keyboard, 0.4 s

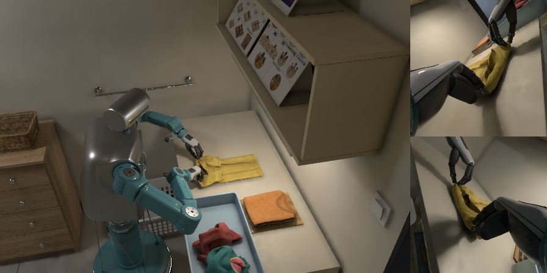R -80 1339 1411, 21 95 23, 63 -31 71, 3, tips 15 39 123, 21 57 125, 4 58 125. L -90 1339 1606, 25 95 -17, -79 31 54, 2, tips 16 -40 122, 21 -57 125, 4 -58 124. Base. Camera 1378, -2 60 80, 100 3 0

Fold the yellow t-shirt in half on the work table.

R> a1 r12 s4 z20 thumb 0 -7 0 index 0 6 0 middle 0 6 0 L> a5 r12 w8 z22 thumb 0 7 1 index 0 -6 1 middle 0 -5 1
